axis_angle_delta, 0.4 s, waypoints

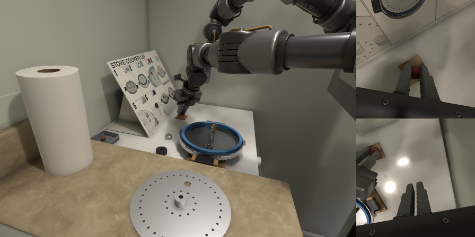R 579 -257 161, 0 0 -100, 0 -100 0, 6. L 653 -143 33, 34 -26 -90, -61 -79 0, 17. Base. Camera 360 645 391, 33 -84 -43, -92 -38 4

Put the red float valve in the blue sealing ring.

right position: 0.0 0.0 0.0; gripper: 0.8
left position: 0.0 0.0 0.6; rotation: -0.92 -0.25 -0.29 0.1; gripper: 0.0
base: 0.0 0.0 0.0
